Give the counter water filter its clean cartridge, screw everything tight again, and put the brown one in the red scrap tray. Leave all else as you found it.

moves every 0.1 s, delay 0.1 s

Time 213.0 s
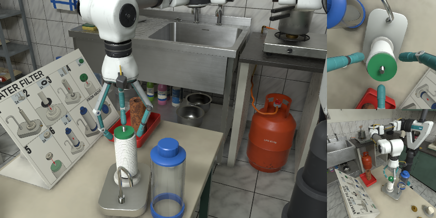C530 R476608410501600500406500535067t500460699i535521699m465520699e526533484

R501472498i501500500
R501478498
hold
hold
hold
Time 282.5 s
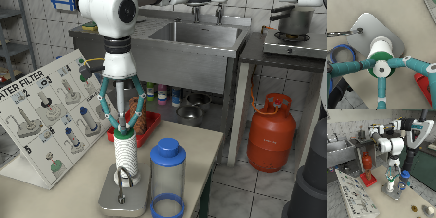C530 R476606410500600500493500600022t500483698i515509699m485510699e526532483

R501499498500526500500
R501499498500526501500
R501498498500526501500
R502498498500526501500
R502498498500523500500
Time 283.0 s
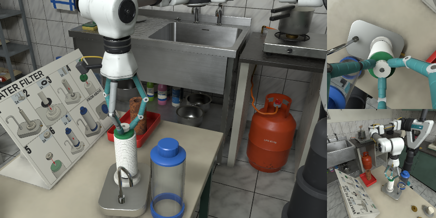C530 R476606410500600500527500596022t500483698i515509699m485510699e526533483

R502498498500518500500
R502498498500514500500t500520493i467488485m529478485
R502498498500511500500
R502498498500509500500
R502498498500509500500
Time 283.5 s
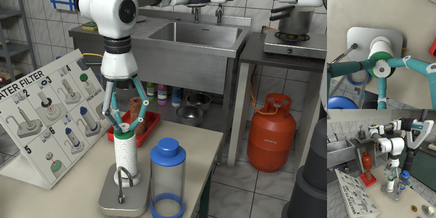C530 R476606410500600500550500587022t500483698i515509699m485510699e526533483

R502498498500509500500
R502498498500509500500i466489485m528477485
R502498498500508500500
R502498498500508500500
R502498498500508500500
